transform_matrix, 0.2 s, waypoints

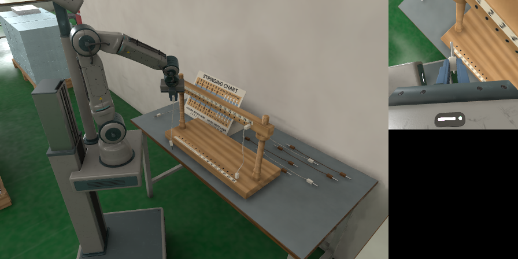R 346 182 336, 5 42 -90, 99 -12 0, 13. Base. Camera 285 -1073 977, 11 83 -55, 99 -13 0
matrix: 0.104 0.993 0.052 0.346 0.898 -0.116 0.424 0.182 0.427 0.003 -0.904 0.336; gripper: 0.013
base: 0.000 0.000 0.000

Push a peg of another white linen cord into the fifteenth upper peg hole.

matrix: 0.218 0.971 0.103 0.370 0.880 -0.241 0.409 0.147 0.422 0.001 -0.907 0.346; gripper: 0.000
